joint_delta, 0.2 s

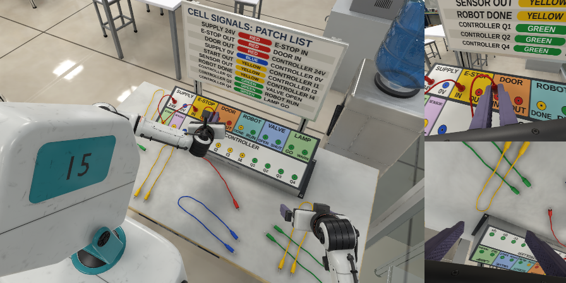R joints 13 74 6 122 79 -80 12, 469 -358 180, 54 20 -82, -34 94 0, 128. L joints 96 9 -114 80 32 -77 -65, 707 79 164, 88 25 -41, 32 -94 13, 11. Torso joints 342. Base. Camera 15 -272 981, 55 29 -79, 47 -88 0

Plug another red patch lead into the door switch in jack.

R502501500500502499500500 L480494489463483532502489 T499 B500500500
